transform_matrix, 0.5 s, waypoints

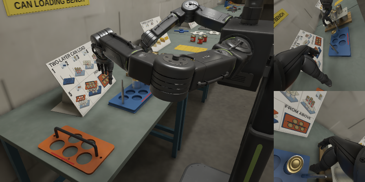R 586 -50 148, 0 0 -100, 92 -40 0, 62, tips 12 2 104, 20 77 105, 6 77 105, -8 34 55, -18 33 49. L 502 325 242, 0 0 -100, -67 74 0, 81, tips 13 10 103, 18 -89 104, 3 -90 105, -11 -90 102, -24 -88 86. Base. Camera 28 911 587, 44 -76 -49, -87 -50 -1
right matrix: 0.397 0.918 -0.004 0.586 0.918 -0.397 0.001 -0.050 -0.001 -0.004 -1.000 0.148; gripper: 0.062; thumb: 0.012 0.002 0.104; index: 0.020 0.077 0.105; middle: 0.006 0.077 0.105; ring: -0.008 0.034 0.055; little: -0.018 0.033 0.049
left matrix: -0.744 -0.668 0.000 0.502 -0.668 0.744 -0.002 0.325 0.001 -0.001 -1.000 0.242; gripper: 0.081; thumb: 0.013 0.010 0.103; index: 0.018 -0.089 0.104; middle: 0.003 -0.090 0.105; ring: -0.011 -0.090 0.102; little: -0.024 -0.088 0.086
base: 0.000 0.000 0.000

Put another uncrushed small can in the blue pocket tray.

right matrix: 0.686 0.727 0.000 0.610 0.727 -0.686 -0.001 -0.183 -0.001 0.001 -1.000 0.205; gripper: 0.067; thumb: 0.012 0.000 0.104; index: 0.020 0.079 0.105; middle: 0.006 0.078 0.105; ring: -0.009 0.034 0.056; little: -0.018 0.033 0.050
left matrix: -0.744 -0.668 0.000 0.502 -0.668 0.744 0.000 0.325 0.000 0.000 -1.000 0.242
